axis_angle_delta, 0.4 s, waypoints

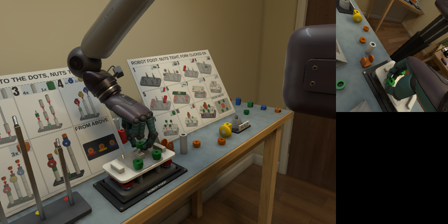R 495 100 76, 0 0 -100, -87 -50 0, 17, tips 16 30 124, 24 62 125, 6 63 125, -10 43 56, -22 42 51. Base. Camera 54 396 329, 71 -63 -31, -68 -73 -6

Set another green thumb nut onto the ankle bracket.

position: 0.0 0.0 0.6; rotation: 0.01 0.00 1.00 48.9; gripper: 2.9; thumb: -0.1 -0.5 0.0; index: 0.0 0.7 0.0; middle: 0.0 0.6 0.0; ring: 0.0 -0.2 0.7; little: 0.1 -0.2 0.6
base: 0.0 0.0 0.0
